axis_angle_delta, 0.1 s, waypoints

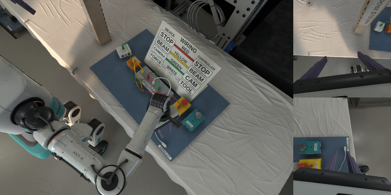R 310 -616 166, -14 -31 -94, -91 41 0, 38. L 408 336 365, 29 0 -96, 0 -100 0, 128. Base. Camera 153 -604 976, 30 20 -93, 56 -83 0

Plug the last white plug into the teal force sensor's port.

right position: -2.2 -0.3 -6.0; rotation: -0.84 0.33 0.44 17.2
left position: 0.0 0.0 -0.1; rotation: -0.39 0.91 -0.12 0.7
base: -0.1 0.0 0.0
